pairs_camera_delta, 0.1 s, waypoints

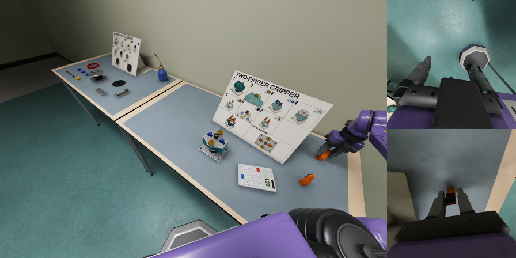R 610 113 597, -1 67 74, 88 35 -31, 30. L -554 92 302, 0 67 74, 97 -19 17, 94. Base. Head -15 48. Camera 1361, 0 -67 -74

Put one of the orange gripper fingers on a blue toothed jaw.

R: position x=-1 y=+0 z=+0 rotation rx=+0.0 ry=-0.5 rz=-0.6 grip=-30 | L: position x=-1 y=+0 z=+0 rotation rx=+0.0 ry=-0.3 rz=-0.4 | base forward=+0 left=+0 turn_left=+0.0 | head pan=+0.3 tilt=+0.2
